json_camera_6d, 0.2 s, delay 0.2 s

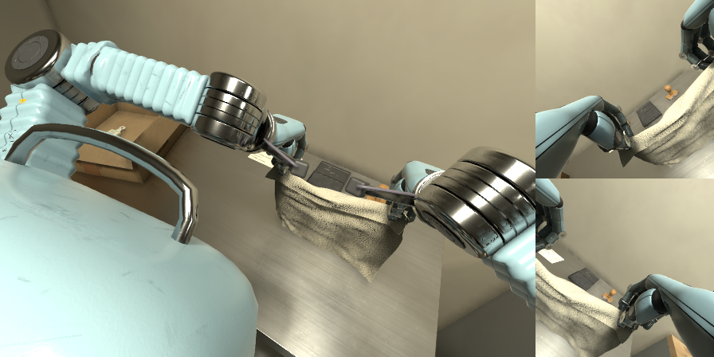R 221 58 445, -9 73 68, 49 -56 67, 0, tips 16 83 125, 25 97 127, 7 97 127, -11 93 123, -28 95 106. L 35 -22 509, -8 73 68, -49 56 -66, 0, tips 16 -82 125, 24 -97 126, 6 -99 126, -11 -96 122, -27 -99 107. Camera 1462, 9 -73 -68
{"right": {"position": [0.221, 0.058, 0.445], "rotation": [-0.865, -0.391, 0.314, 0.494, -0.557, 0.667], "gripper": 0.000, "thumb": [0.016, 0.083, 0.125], "index": [0.025, 0.097, 0.127], "middle": [0.007, 0.097, 0.127], "ring": [-0.011, 0.093, 0.123], "little": [-0.028, 0.095, 0.106]}, "left": {"position": [0.035, -0.022, 0.509], "rotation": [0.865, 0.393, -0.312, -0.495, 0.563, -0.662], "gripper": 0.000, "thumb": [0.016, -0.082, 0.125], "index": [0.024, -0.097, 0.126], "middle": [0.006, -0.099, 0.126], "ring": [-0.011, -0.096, 0.122], "little": [-0.027, -0.099, 0.107]}}

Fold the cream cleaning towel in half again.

{"right": {"position": [0.223, 0.045, 0.422], "rotation": [-0.886, -0.365, 0.284, 0.455, -0.574, 0.681], "gripper": 0.000, "thumb": [0.017, 0.087, 0.124], "index": [0.024, 0.093, 0.126], "middle": [0.006, 0.095, 0.126], "ring": [-0.011, 0.093, 0.123], "little": [-0.028, 0.095, 0.106]}, "left": {"position": [0.033, -0.032, 0.482], "rotation": [0.886, 0.372, -0.278, -0.455, 0.573, -0.682], "gripper": 0.000, "thumb": [0.016, -0.083, 0.124], "index": [0.024, -0.096, 0.126], "middle": [0.006, -0.099, 0.126], "ring": [-0.011, -0.096, 0.122], "little": [-0.027, -0.099, 0.106]}}
